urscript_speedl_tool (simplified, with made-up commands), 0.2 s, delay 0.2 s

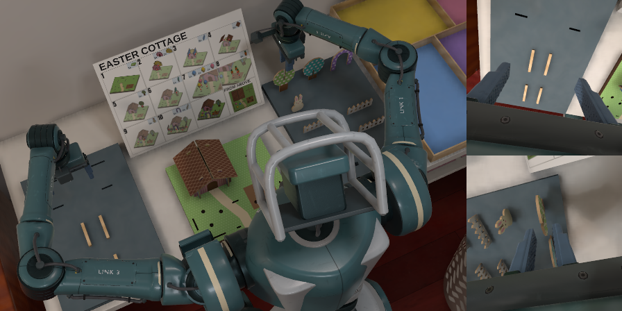R 88 1466 1075, 0 100 0, -40 0 91, 24. L -450 1398 687, 0 100 0, 91 0 42, 90. Base. Camera 1614, -4 88 47, 100 4 0

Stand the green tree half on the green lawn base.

right: speedl(in_tool([0.003, 0.000, 0.096, 0.00, 0.00, -0.03]), a=5)
right: rq_move(200)
left: speedl(in_tool([0.000, 0.000, 0.000, 0.00, 0.00, 0.00]), a=5)
left: rq_move(47)
set_base([0.000, 0.000, 0.00])
